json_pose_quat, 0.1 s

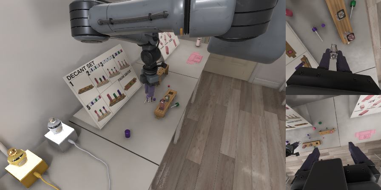R 396 -358 1257, 0 0 -100, 0 -100 0, 94. L 311 41 924, 0 0 -100, -81 58 0, 24. Camera 46 624 1440, 35 -68 -64, -89 -46 0
{"right": {"position": [0.396, -0.358, 1.257], "rotation": [0.000, -1.000, 0.000, 0.000], "gripper": 0.094}, "left": {"position": [0.311, 0.041, 0.924], "rotation": [0.000, 0.456, -0.890, -0.001], "gripper": 0.024}}

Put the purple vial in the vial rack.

{"right": {"position": [0.396, -0.359, 1.257]}, "left": {"position": [0.308, 0.028, 0.931], "rotation": [0.000, 0.521, -0.854, -0.001], "gripper": 0.019}}
